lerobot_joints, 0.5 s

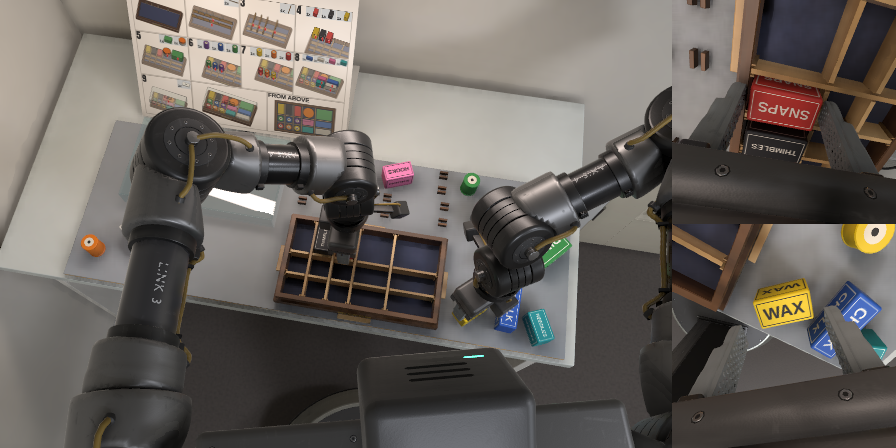R joints 86 23 -119 133 -70 -23 -11, 333 -186 93, 0 0 -100, 48 -88 0, 66. L joints 86 -1 -119 87 -61 -3 -106, 472 22 55, 0 0 -100, -97 25 0, 64. Torso joints 812. Base. Camera 103 57 1113, 35 -2 -93, -8 -100 -1
{"right_j1.pos": 86.4, "right_j2.pos": 23.1, "right_j3.pos": -118.7, "right_j4.pos": 133.3, "right_j5.pos": -69.5, "right_j6.pos": -22.6, "right_j7.pos": -11.5, "right_grip.pos": 60, "left_j1.pos": 85.8, "left_j2.pos": -1.3, "left_j3.pos": -118.9, "left_j4.pos": 87.1, "left_j5.pos": -61.1, "left_j6.pos": -2.6, "left_j7.pos": -105.7, "left_grip.pos": 58, "t1.pos": 812.1, "forward.pos": 0.0, "left.pos": 0.0, "turn_left.pos": 0.0}

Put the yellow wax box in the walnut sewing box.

{"right_j1.pos": 86.4, "right_j2.pos": 23.1, "right_j3.pos": -118.7, "right_j4.pos": 133.3, "right_j5.pos": -69.5, "right_j6.pos": -22.6, "right_j7.pos": -11.5, "right_grip.pos": 60, "left_j1.pos": 88.7, "left_j2.pos": -0.3, "left_j3.pos": -117.0, "left_j4.pos": 90.2, "left_j5.pos": -63.0, "left_j6.pos": -1.3, "left_j7.pos": -103.9, "left_grip.pos": 58, "t1.pos": 812.2, "forward.pos": -0.1, "left.pos": 0.0, "turn_left.pos": 0.0}
